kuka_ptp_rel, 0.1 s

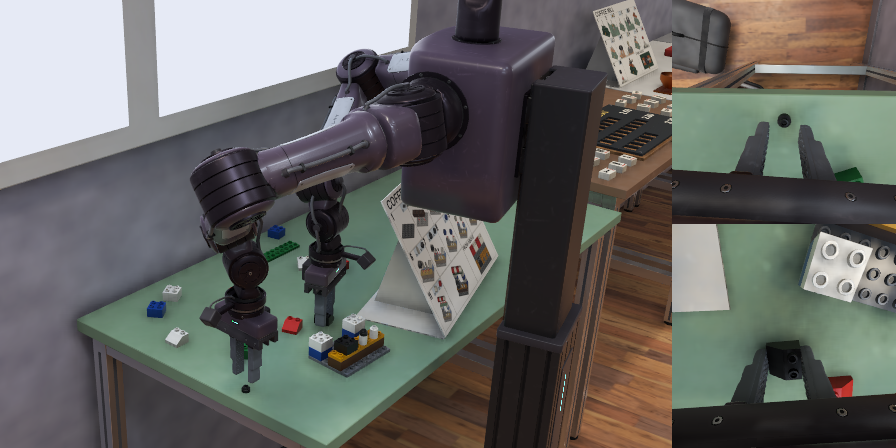R joints 78 9 -123 100 -58 -17 -6, 318 -12 16, 0 0 -100, -9 100 0, 31. L joints 78 64 -118 116 -56 -21 32, 329 272 42, 0 0 -100, 97 -26 0, 29. Torso joints 800. Base. Camera -377 1435 917, 39 -83 -40, -90 -44 4

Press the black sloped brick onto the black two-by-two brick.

R: PTP_REL {A1 0.13, A2 0.07, A3 1.60, A4 1.08, A5 -1.84, A6 0.00, A7 4.50}
R: GRIP(0.2)
